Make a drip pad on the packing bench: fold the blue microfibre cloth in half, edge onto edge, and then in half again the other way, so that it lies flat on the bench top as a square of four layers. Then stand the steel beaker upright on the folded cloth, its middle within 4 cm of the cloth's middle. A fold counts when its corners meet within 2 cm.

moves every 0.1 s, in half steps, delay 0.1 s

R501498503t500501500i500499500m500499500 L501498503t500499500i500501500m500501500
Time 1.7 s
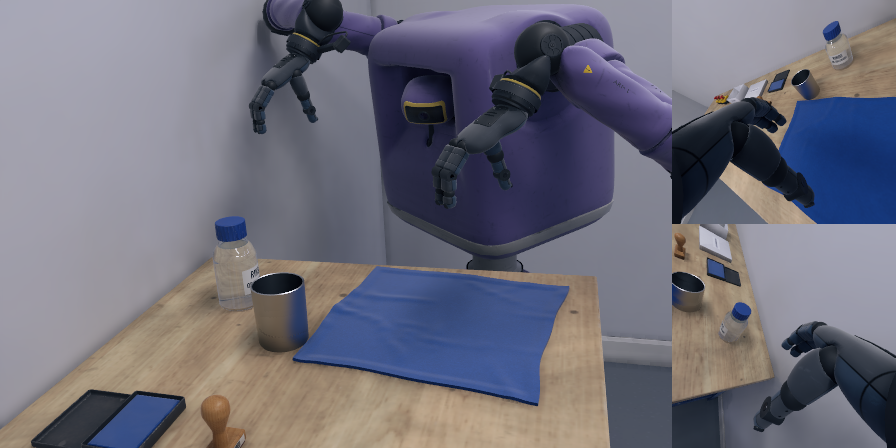C519 R473551550500600501411500455082t517489604i526592607m507592607e471508634 L542565474499600500589501545082t517511604i526408607m507408607e624564484

R512512493500496500500t500511501i500488500m500488500 L511506505t500489501i500512500m500512500
R530534479500488500500 L524520509
R545552466500482500500t500515501i500489500m500489500 L538532513t500486501i500511500m500511500
R552560460499478502500t500513500i500489500m500489500 L543538516t500487500i500511500m500511500
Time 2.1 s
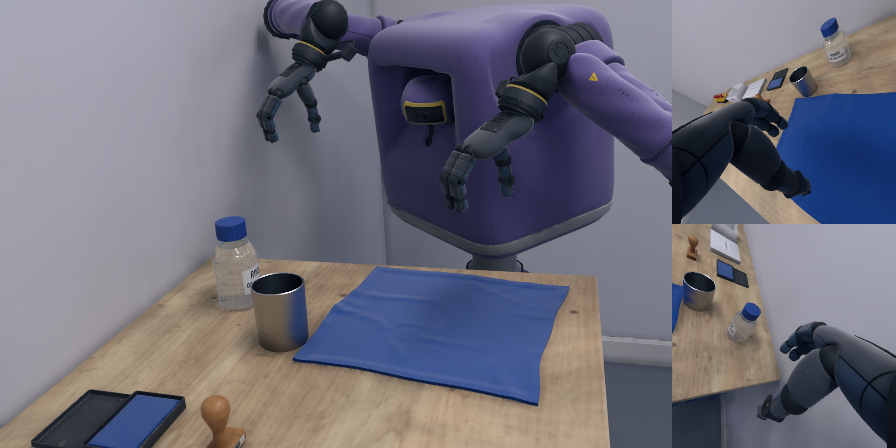C519 R478558545500600501415501448063t517501606i526580607m507580607e472511629 L546570475499600500589501545064t517499606i526420607m507420607e627571488

R553564457497478501500t500513500i500488500m500488500 L543538516t500487500i500512500m500512500
R553564457498478499500t500506500i500488500m500488500 L543538516t500490500i500512500m500512500
R553564457498478499500t500504500i500495500m500495500e514570456 L543540516t500496500i500505500m500505500
R554564459500476500500t500503500i500496500m500496500e516590457 L543540516t500497500i500504500m500504500
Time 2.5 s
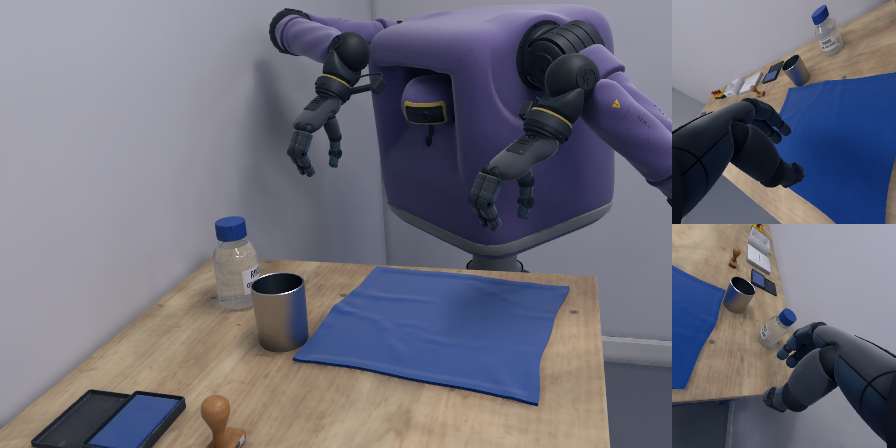C519 R490573535500600500425500434040t517512606i526567607m507567607e475522620 L556579478499600500589501546038t517487606i526433607m507433607e633582501

R553564458500478500500t500503500e520584461 L542540513t500501500m500501500
R553564458497478501500i500497500e529576461 L544540514t500493499i500507498m500504499
R553566457497480501500t501511499i500490498m500494499e532566464 L543544516t500500499i500501500m500501500
R553564458498484499500t500504499i500496499m500498499e543566460 L542546515500498500500t500491498i500507498m500504499
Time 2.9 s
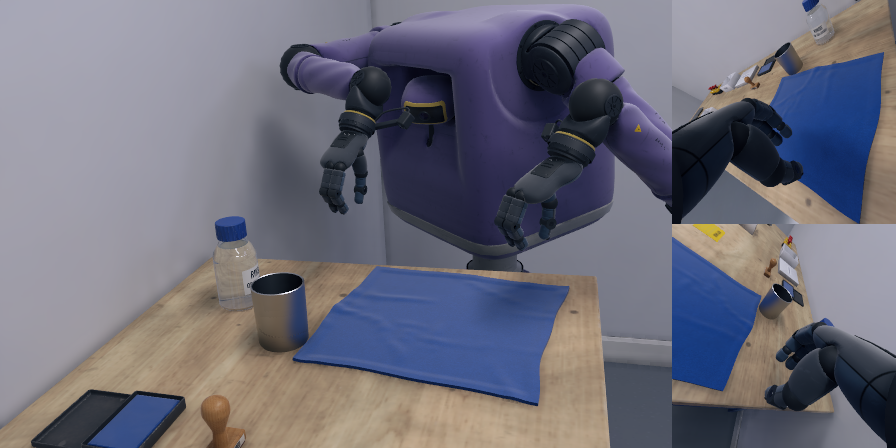C519 R501587525500600500436500423031t517517606i526563607m507563607e481538611 L565589480500600500589500546031t517483605i526436606m507436606e639589515

R548562463500490500500t500499500i500502500m500502500e545562466 L538548513t500501500i500499500m500499500
R541552469500494500500e543544469 L534546512t500502501
R527536480 L524534509
Ri500501500m500501500
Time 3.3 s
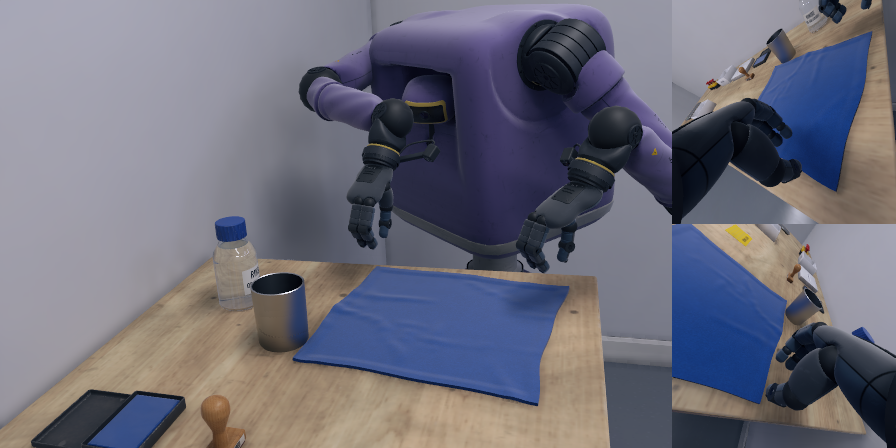C519 R510599518500600501440501420033t517516605i526565606m507565606e489548605 L572599482500600500589500547032t517484605i526436606m507436606e644592529

L501500503
hold
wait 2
L501496503
R502496505 L500494504
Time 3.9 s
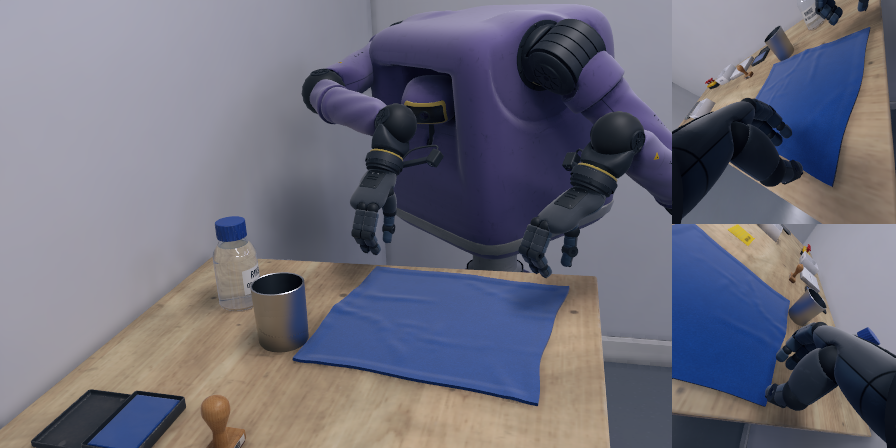C519 R510599517500600500440500420033t517516605i526565606m507565606e489548605 L572599482500600500589500547033t517485606i526436606m507436606e644592530

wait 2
R501496503
hold
R501500503 L502500505
R504516500 L501514516
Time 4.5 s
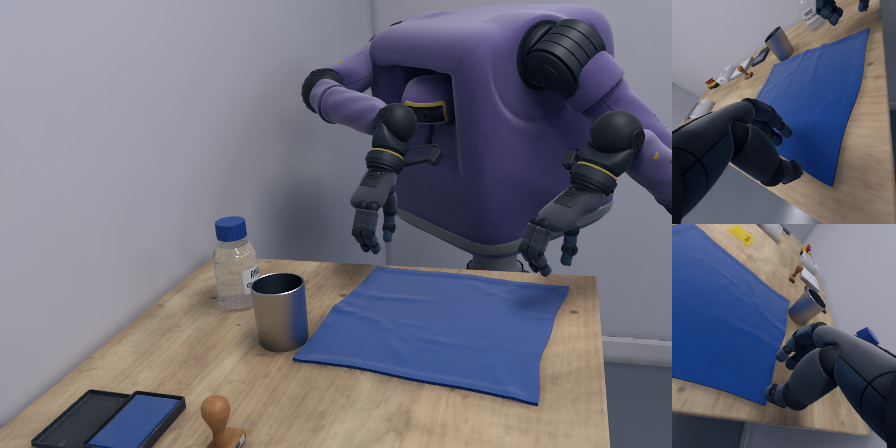C519 R510599518500600500440500420033t517516605i526565606m507565606e489548605 L572599482500600500589500547033t517485606i526436606m507436606e644592530

R508532497 L499530526
R510536498497500501500 L500536529
R508532497 L500532524500502500500
R504524500 L499524515
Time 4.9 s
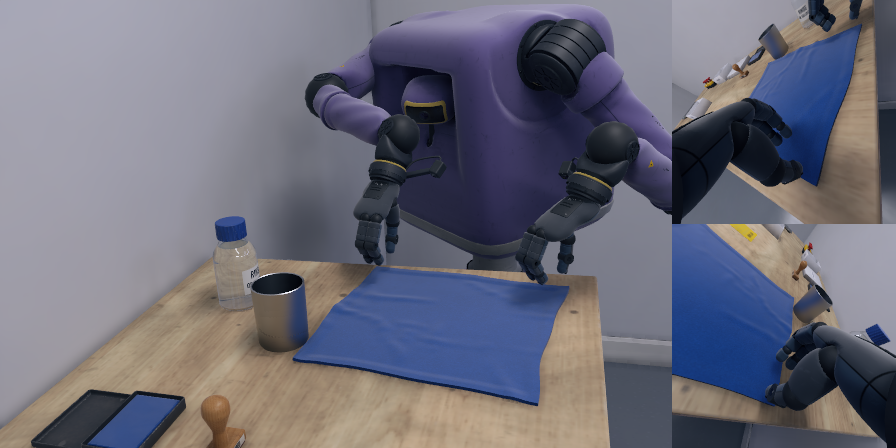C519 R511605517500600499440499420033t517516606i526565606m507565606e491552604 L572605487500600500589500546033t517485606i526436606m507436606e645593538

R502516501 L499516506
R501510503 L501510503
R501506503 L501504503
R501504503 L501502503
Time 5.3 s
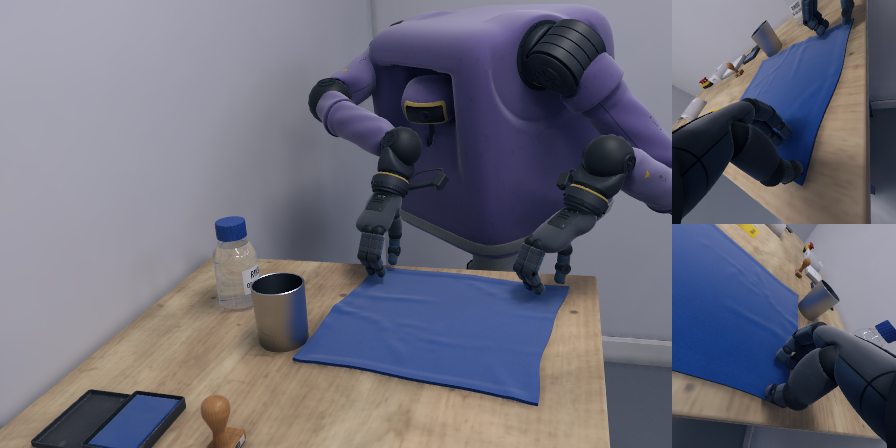C519 R511609516500600499440499420033t517516605i526565606m507565606e492553604 L572609488500600500589500546033t517485606i526436606m507436606e645594540

R501504503 L501502503
R501504503 L501504503
R501502503 L501502503
L501500503
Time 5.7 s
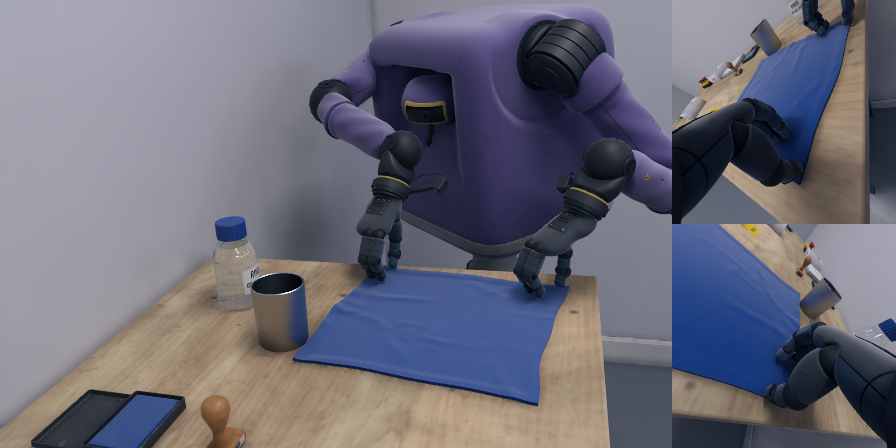C519 R511610516500600499440499420033t517516606i526565606m507565606e493554604 L572610488500600500589500546033t517485606i526436606m507436606e645594541

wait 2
R501498503 L501498503
R501500503 L501500503
R501502503 L501502503
R501504503
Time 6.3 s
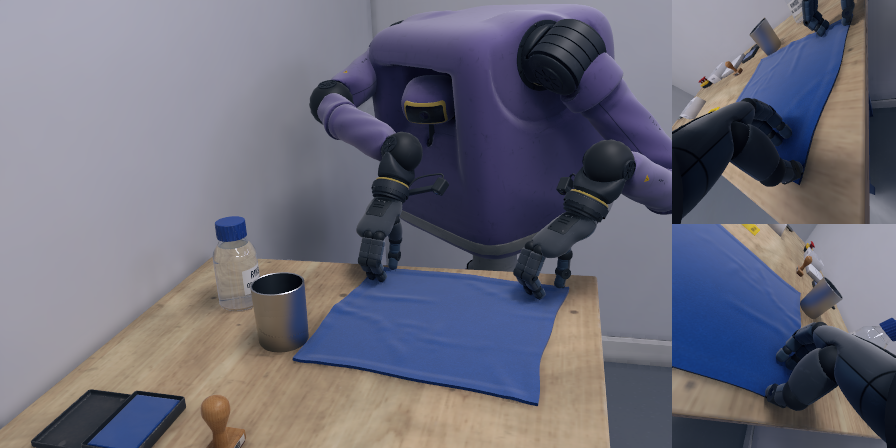C519 R511611516500600499440499420033t517516605i526565606m507565606e493554604 L572611488500600500589500546033t517485606i526436606m507436606e645594541

R501504503 Li500499501
R501504503 Lm500499501
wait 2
Rt500505500i500496500m500496500 L501502503t500495500i500505500m500505500
hold
Ri500495500m500495500 Lt500495500i500505500m500505500
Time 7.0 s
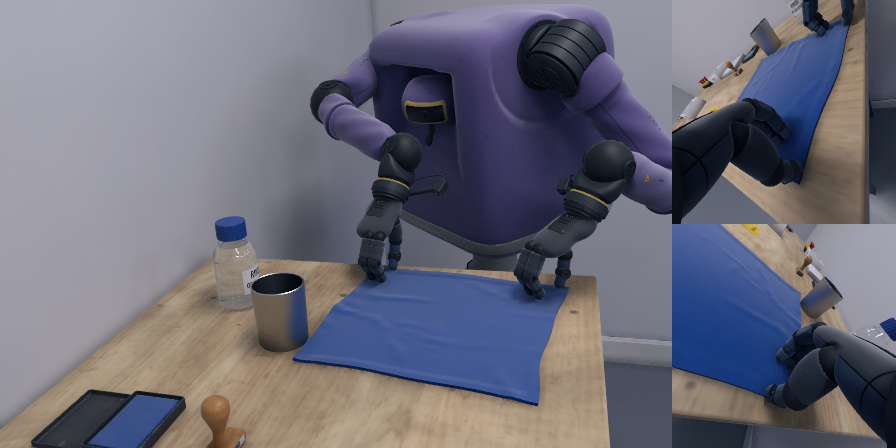C519 R511611516500600499440499420032t517516606i526564606m507564606e493554604 L572611488500600500589500546032t517484606i526436607m507436607e645594541

Rt500505500i500496500m500496500 Lt500495500i500505500m500505500
R500502504i500496500m500496500 Li500505500m500505500
Rt500505500i500496500m500496500 Lt500496500i500505500m500505500
Rt500505500i500496500m500496500 L502504501t500496500i500505500m500505500
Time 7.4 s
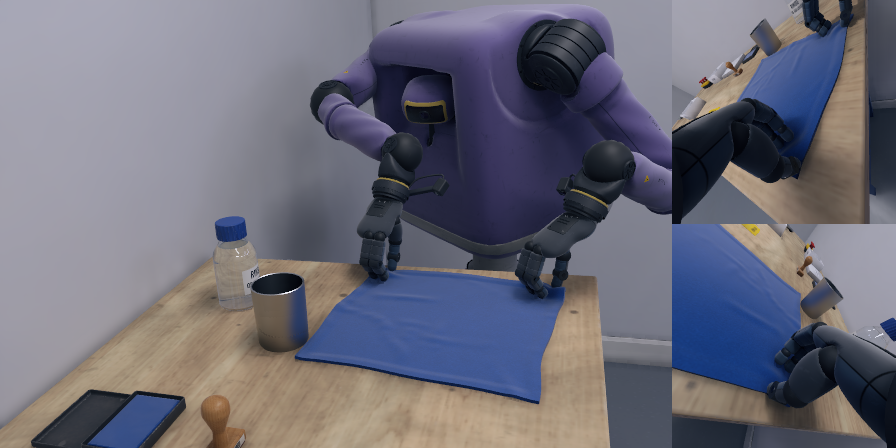C519 R512611516500600499440499420023t517520606i526559606m507559606e493554604 L572611488500600500589500546021t517479606i526442607m507442607e645594541

Rt500505500i500496500m500496500 Lt500495500i500505500m500505500
R498504504t500505499i500496500m500496500 L503502504t500495500i500505500m500505500
Rt500505499i500496500m500496500 Lt500495500i500506500m500506500
Rt500505500i500496501m500496501 Lt500495500i500506500m500506500
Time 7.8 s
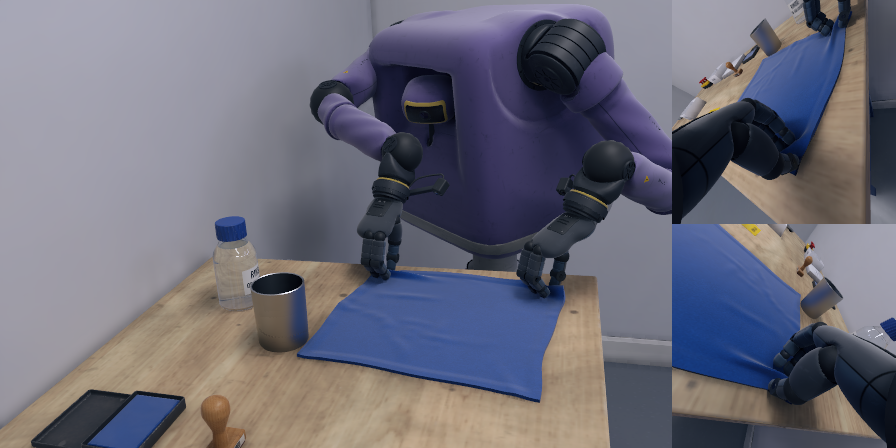C519 R512611516500600499440499420013t517525606i526554606m507554606e493554604 L572611488499600500589501546010t516474606i526448607m507448607e645594541

Ri500496500m500496500 L504504502t500494500i500506500m500506500
R500504504502500501500t500504500i500495500m500495500 Lt500494500i500506500m500506500
R500504504t500505500i500495500m500495500 Lt500493499i500507499m500507499
Rt500506500i500495500m500495500 L504504502t501492497i500506497m500504498
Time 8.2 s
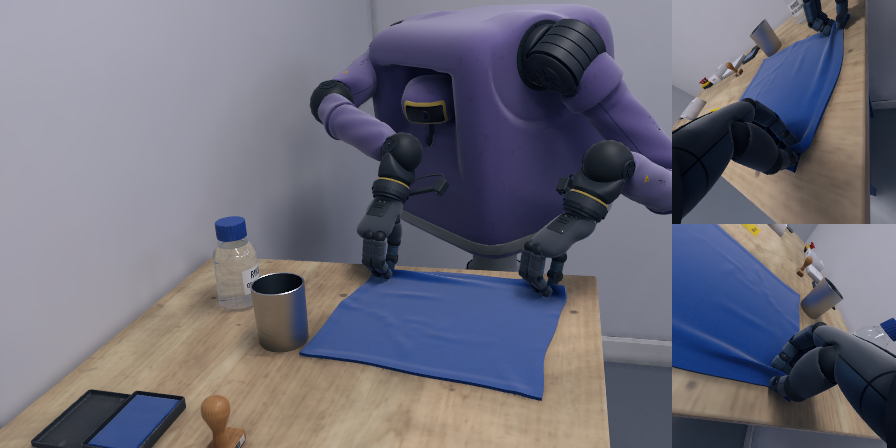C519 R512611516500600499441499420006t517528606i526550606m507549606e493554604 L571610488499600500589501546003t516471607i526452608m507452608e645594541

Rt500506500i500495500m500495500 L504504502t502479492i500514493m500509496
R498504504t500502499i500494500m500494500 Lt504469486i500520488m500513494
R498504504i500494499m500499499 L504502502t504466483i500523486m500514493
Rt500512497i500495497m500496498
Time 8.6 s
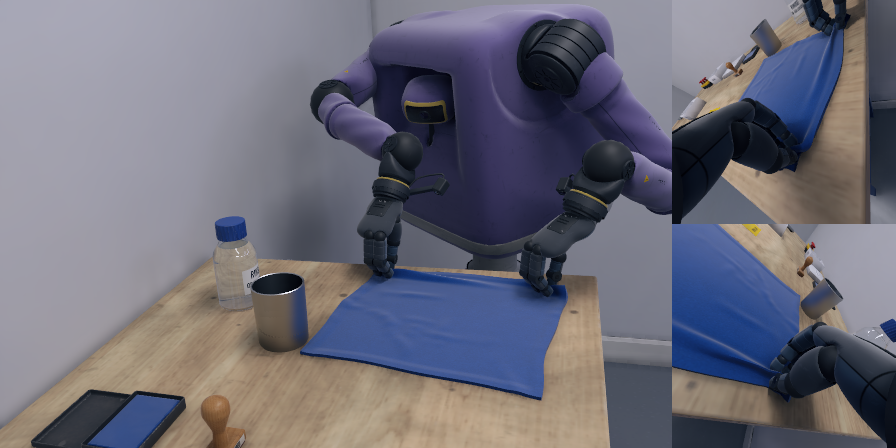C519 R512611516500600499441499420002t517527607i526546608m507546608e493554603 L571610488499600500589501546000t517469606i526453607m507453607e645594541

Rt502524492i500488493m500493496
R499502506t503534485i500482488m500489494
Rt504535483i500479487m500488494
R498504504
hold
L504504502
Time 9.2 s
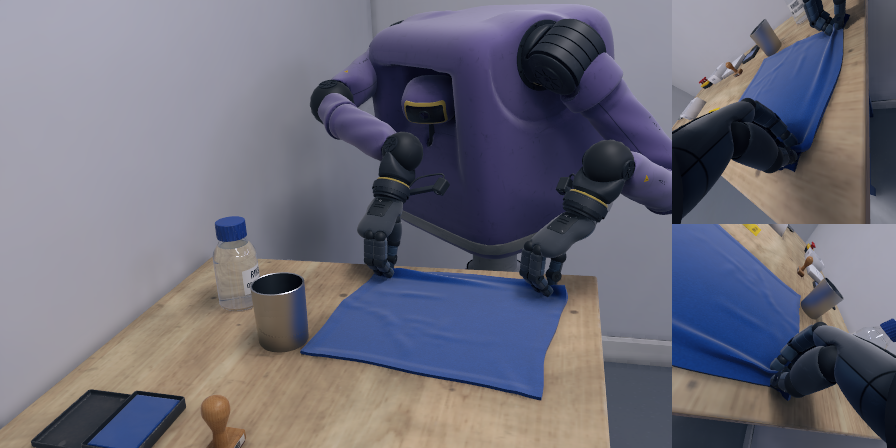C519 R512611516500600500441499420000t517530606i526545607m507546607e493554603 L571610488499600500589501546000t517469606i526453607m507453607e645594541

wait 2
R500486500500500500500e499506502 L504486497512496493500
R499468497e499506502 L503468493522494486500
R500454496500498500500e497492501 L502452490525494485500
R503444499500496500500e495478497 L503442493526492486500
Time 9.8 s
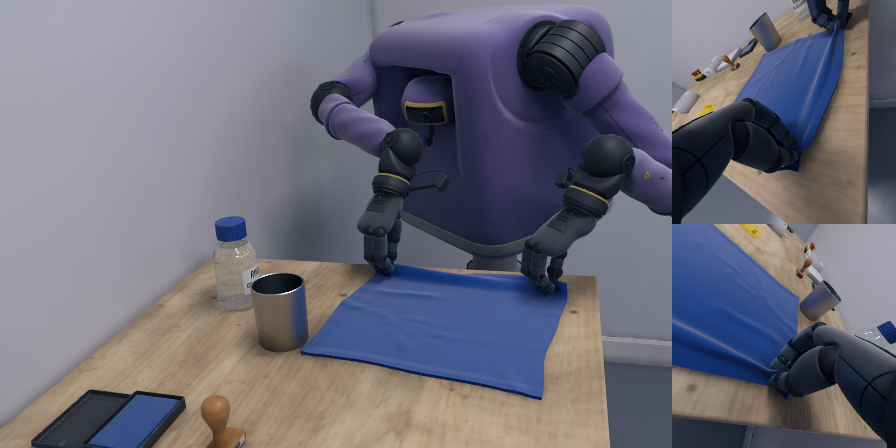C519 R512607515500600500441500419000t517531606i526546607m507546607e493554604 L572607487505599510587490548000t517469606i526453607m507453607e643593529

R503436504500494500500e492470498 L505436498526488483500e498454404
R503432504500494500500e490466498 L504434500524484482500e514430403
R504428506500494500500e487454499 L505430503521482483500e518416409
R506428511500492500500 L506428505519478483500e518412420
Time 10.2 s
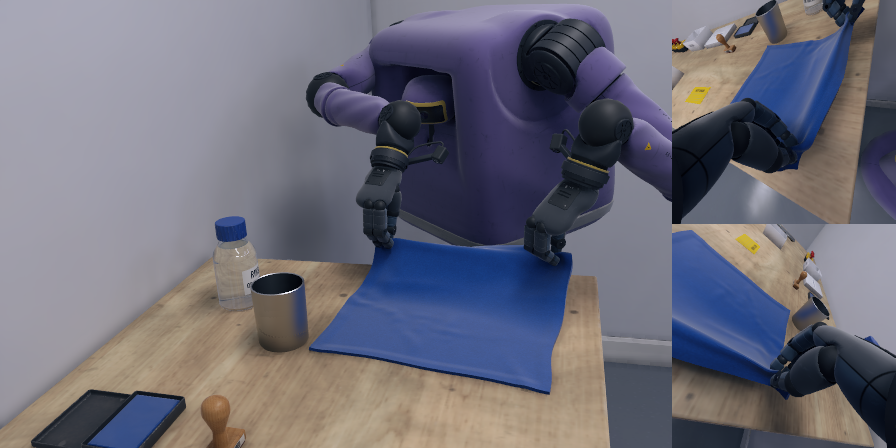C519 R512595515500600500444500417000t517531606i526546607m507546607e491549603 L572595486514595527582474551000t517469606i526454607m507454607e643584514

R507424514500490500500 L507426510515476483500e510412432
R506426516500488500500e486454507 L507428514510474483500e505414443
R506436516500490500500e489454506 L507438514508478484500e502426454
R505450513500492500500e491458505 L504452511506482487500e498442466
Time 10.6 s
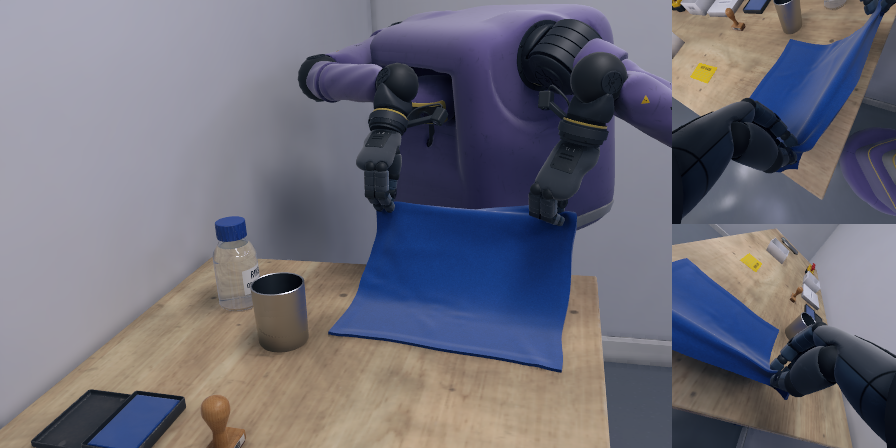C519 R513580517500600500450500413000t517531606i526546607m507546607e488539605 L574580488519589541568458561000t516469606i526454607m507454607e646566499

R503472508e496474503 L503472508e495468482
Le498490495
hold
L502498501
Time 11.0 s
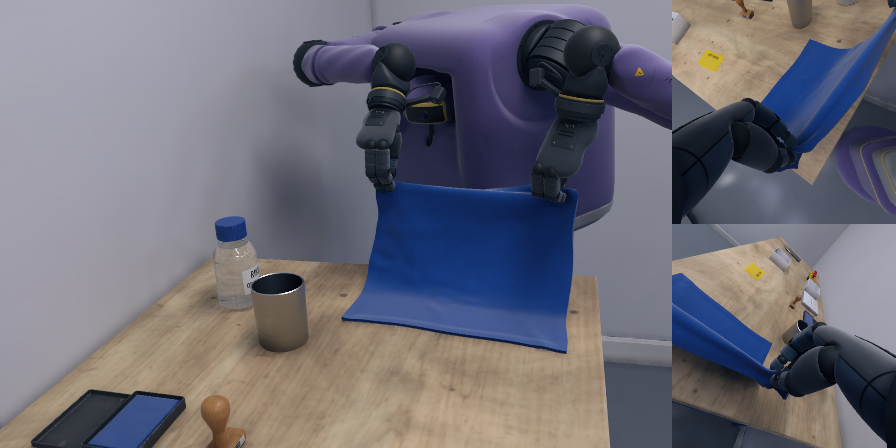C519 R514574518500600500453500412000t517531606i526546607m507546607e486533606 L574573490521587544560453564000t516469606i526454607m507454607e646558495

hold
R503496504 L501496503
hold
R501496503e499506497 Le494506493
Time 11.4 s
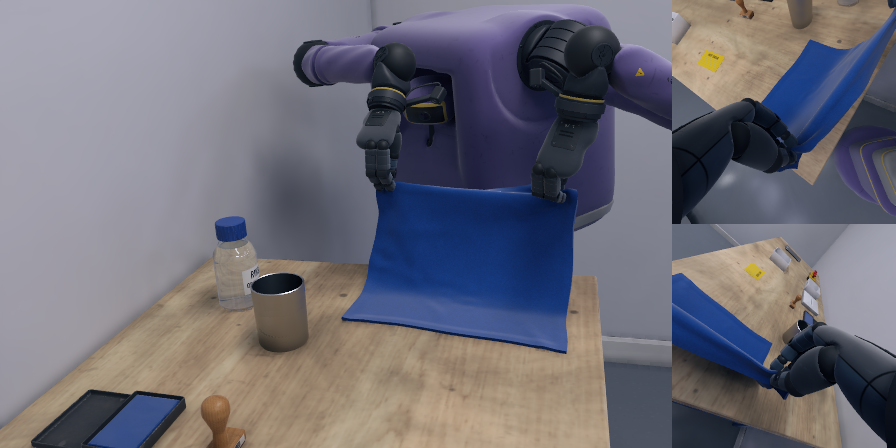C519 R514574518500600500453500412000t517531606i526546607m507546607e486533605 L574573489520587545560453564000t516469606i526454607m507454607e646558495

R500496504e497510496 L501496503e492512489
Re497514496 Le488518488
Re498514495 Le486518487
Re496516494 L503496504e485522484
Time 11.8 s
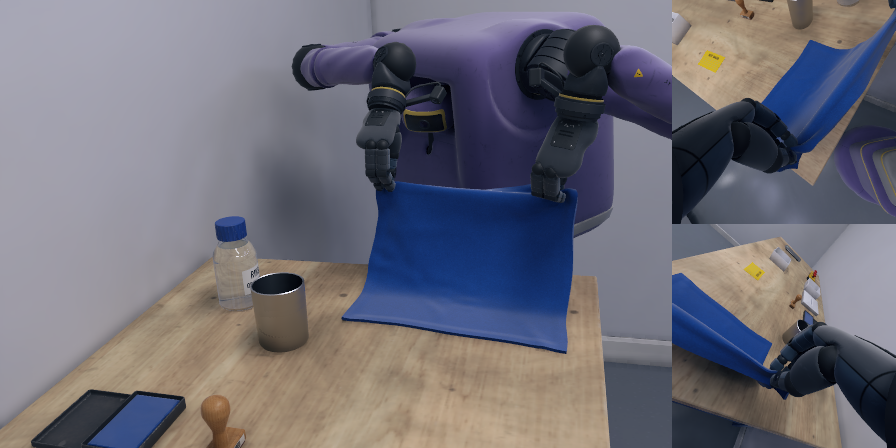C519 R514573518500600500453500412000t517531606i526546607m507546607e485536605 L574573489520587544560453565000t516469606i526454607m507454607e644562493

R501496503e497518492 Le483524483
R501494503e497520492 Le480526482
Re495522491 Le484518482
Re495524491 Le492510485
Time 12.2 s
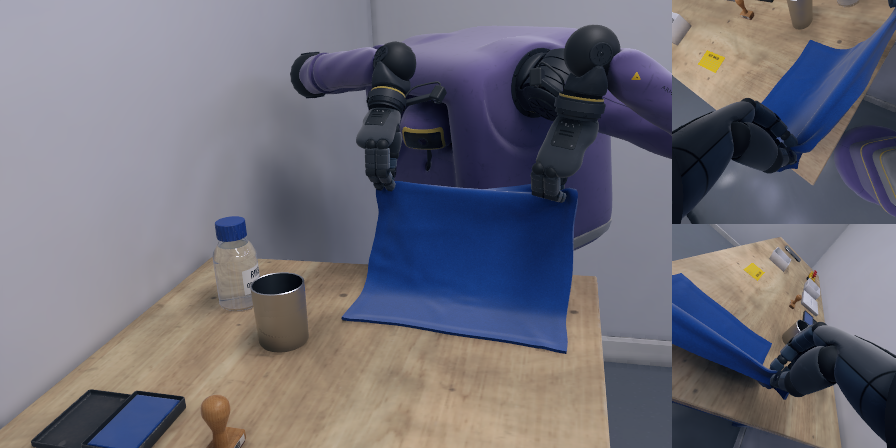C519 R514573518500600500453500412000t517531606i526546607m507546607e484538604 L574573489520587544560453565000t516469606i526454607m507454607e641566490

Re495522491 Le495504487
Re497522492 Le496502489
Re497520492 Le497500492
R501498503e497518492 Le496500494
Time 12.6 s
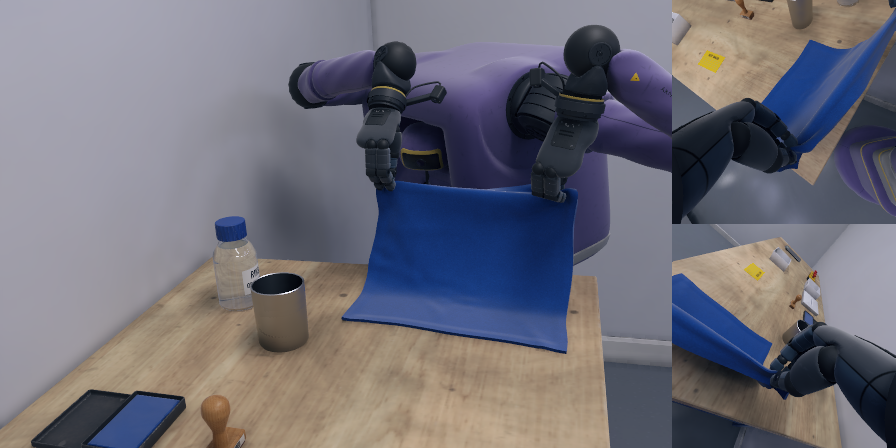C519 R514573518500600500453500412000t517531606i526546607m507546607e483544602 L574573490520587544560453565000t516469606i526454607m507454607e640568487

Re497520492 L501498503501498498500e496502494
Re499516493 Le495502496
Re498512495 L501498503500500500500e499500497
hold
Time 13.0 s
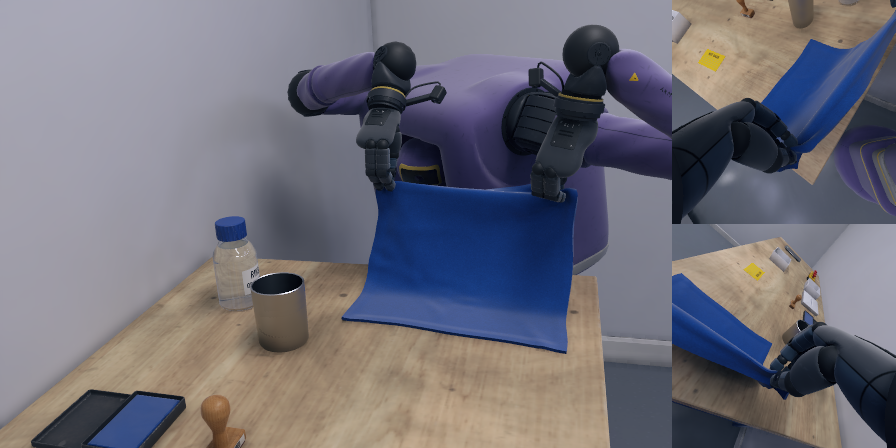C519 R514573518500600500453500412000t517531606i526546607m507546607e482547600 L574573490520587544560453565000t516469606i526454607m507454607e639569487

R501500503
hold
hold
hold
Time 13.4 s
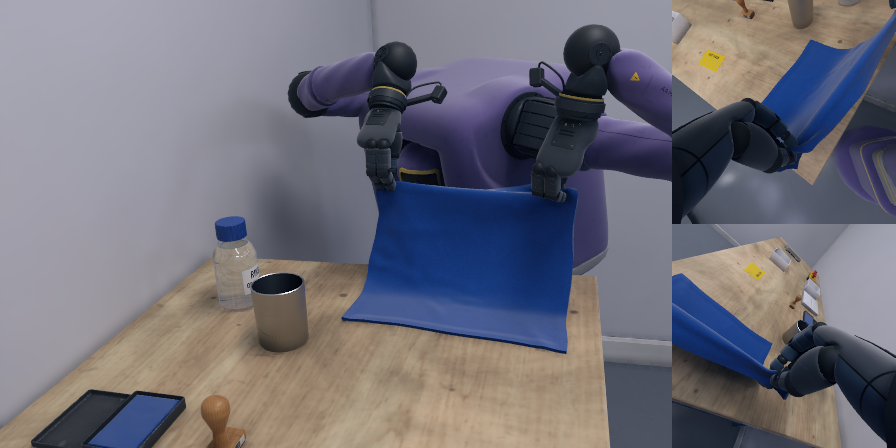C519 R514574518500600500453500412000t517531606i526546607m507546607e482548600 L574573490520587545560453565000t516469606i526454607m507454607e639569487

hold
hold
R498520499495494496500 L500522496493488497500e502514501
R494542493493490492500e479518512 L497544488486476491500e505518509
R490550484491488491500e481510513 L492546479485472491500e505510504
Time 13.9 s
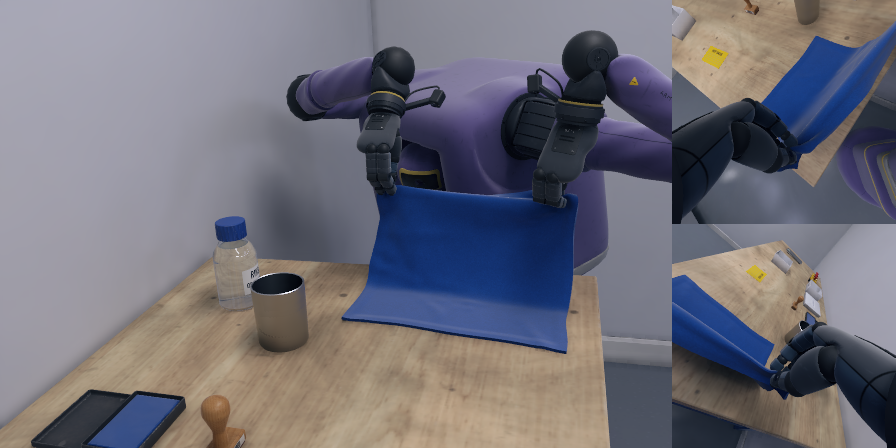C519 R514579517503600497456499410000t517531606i526546607m507546607e480550601 L573578488519589542553454572000t516469606i526454607m507454607e640571488

R489538477488488492500e487506509 L491538472484470492500e500504500
R488532468486486491500e490512507 L490532464481470493500e492504489
R483528461487486490500e495510502 L485526457482470492500e484498486
R480528458486488491500e502504496 L481526451485468491500e477494478
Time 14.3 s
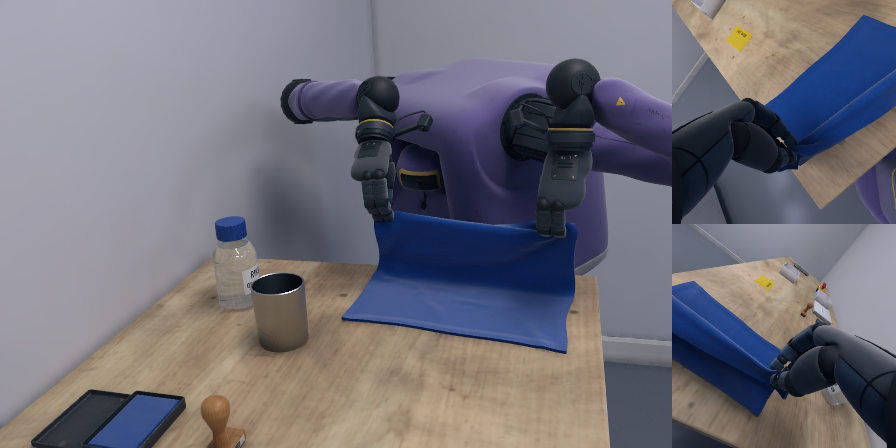C519 R512586511509599490464494407000t517531606i526546607m507546607e478551603 L571585481516592536535461585000t515469606i526454607m507454607e639572487

R478530457486488491500e503516493 L482530449490468489500e473494477
R481532456486486493500m500487493e504516495 L483534448495468487500e468494474
R481538456486486493500e507550486 L483540448498468486500e465492475
R482544458487488494500 L482544449500470487500e466492478
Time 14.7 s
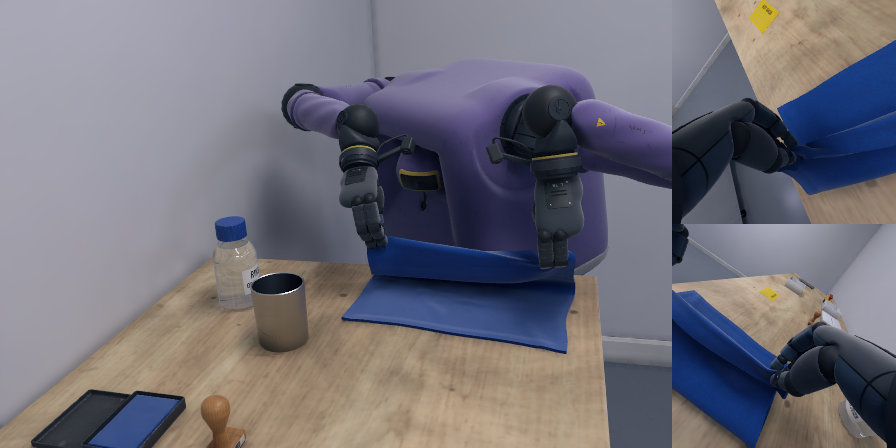C519 R507594500517597481474486405000t518531606i526546607m507546607e479557601 L566594468516592535507463593000t515469606i526454607m507454607e632570481

R483550461487490494500 L484548455500474487500e467494480
R486548469488492497500 L488546464499478488500
R490542478491494496500 L493540472499482493500
R496524489495496497500 L498522486500490496500
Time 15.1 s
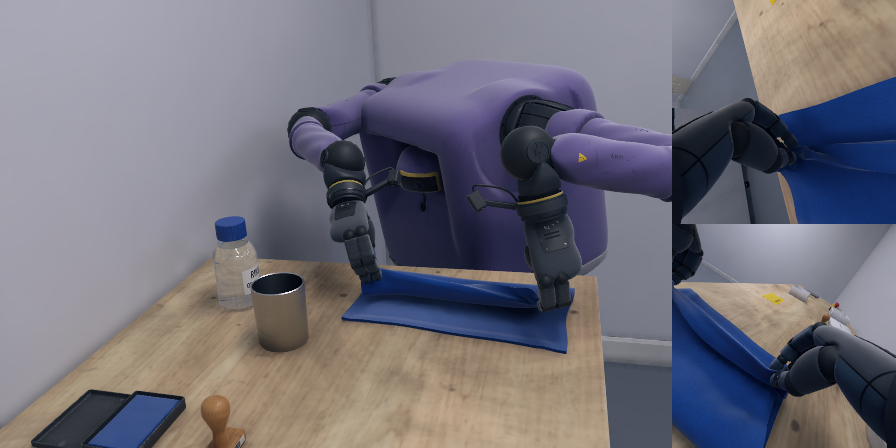C519 R504604492522594475479480404000t518531606i526546607m507546607e481568599 L563604459517591539488463592000t515469606i526455607m507455607e627569478

hold
L501498503
hold
hold
R494496504 L496496500
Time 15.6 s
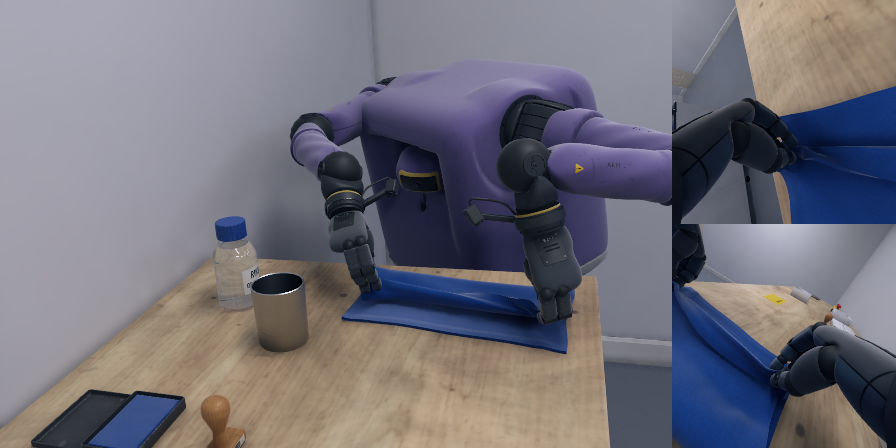C519 R504606491523594475480479404000t518531606i526546607m507546607e482569598 L563605458518590539487463592000t515469606i526455607m507455607e626569478

R491496505 L490496498
R491496505 L492496498
hold
L501496503
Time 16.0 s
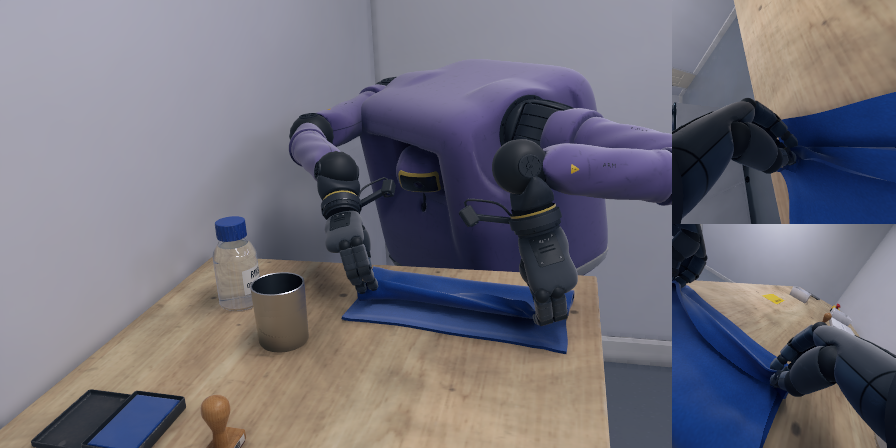C519 R503605491523594475480479404000t518531606i526546607m507546607e481569599 L561605458518590539487463592000t515469606i526455607m507455607e625568477

hold
Rm500488493 Li500520487
R499494502t502523490i500488492m500495496 L500494500t504477490i500512492m500505496
R499492502t500501497i500505498m500509499 L500490500t503499498i500494498m500491499
R498492499t499486499i500517499m500513499 L499490497t502514500i500482500m500487500
R497492496t499482500i500518500m500517500 L498494495t502517500i500482500m500482500
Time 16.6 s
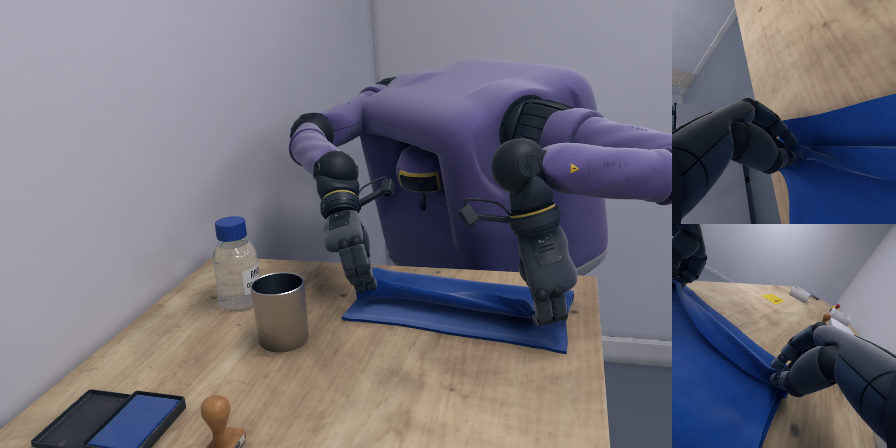C519 R502605491523594475479479404003t518531605i526550606m507550606e482568598 L561605457518590539487463592003t516469605i526450606m507450606e624568476

R499494493t499483500i500515500m500514500 L495496491t500517500i500486500
R498496490497500501500t500493500i500506500m500506500 L493496488495500502500t500507500i500494500m500494500
R492498483485504508500 L485498471481500507500i500499500m500499500
R486496474471506515500t500501500i500499500m500499500 L477496454469500514500t500499500
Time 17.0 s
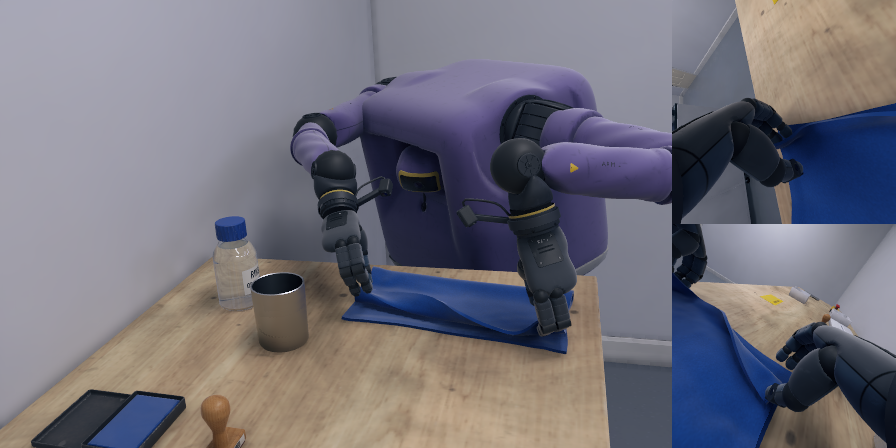C519 R501604488522594473479477405036t517514605i526566606m507566606e484569597 L559604454517592536487466593035t517486606i526435606m507435606e623567476

R485492471463506518500 L478476457470502512500
R487490472463506518500 L484452468478502510500
R490480480466506517500 L482440483483506508500
R494440499 L471446511489524508500
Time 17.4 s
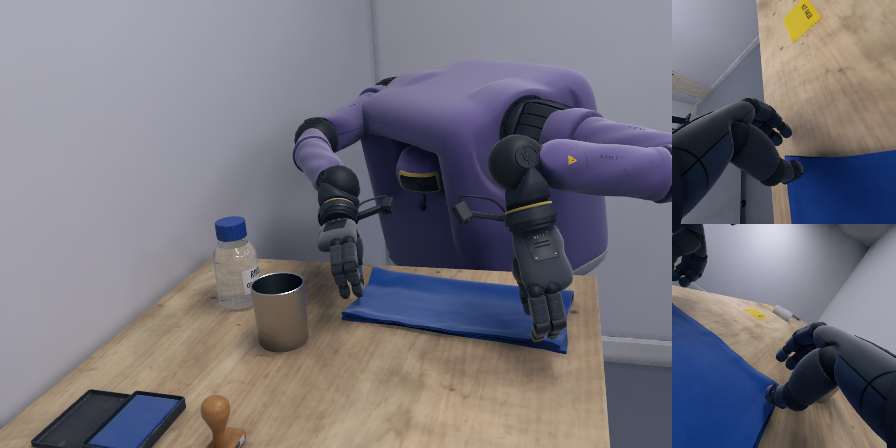C519 R497603481508586449480451415034t517515605i526565606m507565606e484574597 L554598445509598518491483598034t517485606i526435607m507435607e622566475

R492404523499502506500 L458458538496546509500
R480394548520500505500e471406520 L451474552499558511500
R472404564534500503500e476398528 L450490556500562509500
R466410572543500502500e486406525 L449496558500562509500
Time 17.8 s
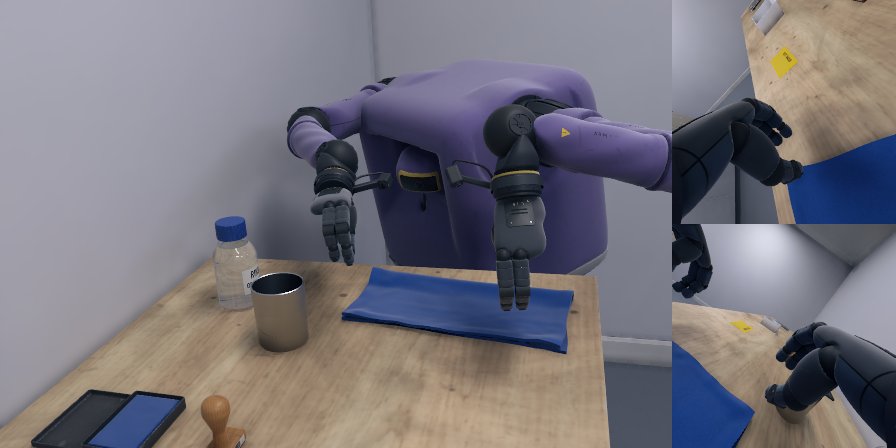C519 R493585487503588453481454413034t517515605i526565606m507565606e478557602 L545592452507599512525487596034t517485606i526435607m507435607e622565475

R465416574547500504500e501406521 L449498558500562509500
R466418572547500504500 L450496556499562511500
R470422570543500502500e523430507 L449496558499564511500e498498499
R477438558535498501500e526446501 L449496558500564509500e484492492
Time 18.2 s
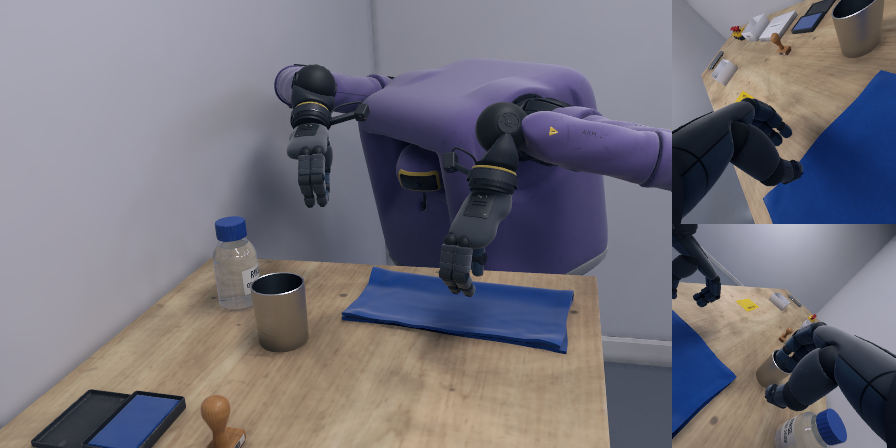C519 R486568502500599484481485403034t517516605i526565606m507565606e480539606 L534591464506600508567490574034t517485606i526435607m507435607e620565475

R482454543526498501500 L448496560501562507500
R492476523 L449496558499562506500
L449496558497564505500
R500498504 L449496558497564505500
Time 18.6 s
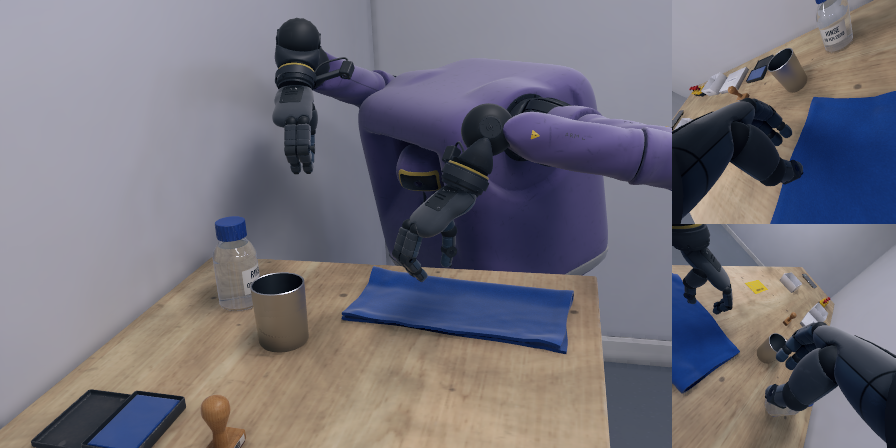C519 R482560510500600500482500402034t517516605i526565606m507565606e482534606 L522591476504600505594494535034t517485606i526435607m507435607e614561472

L450496556497562505500
L450498556497562505500
L450498556497562505500
L450504554498562504500
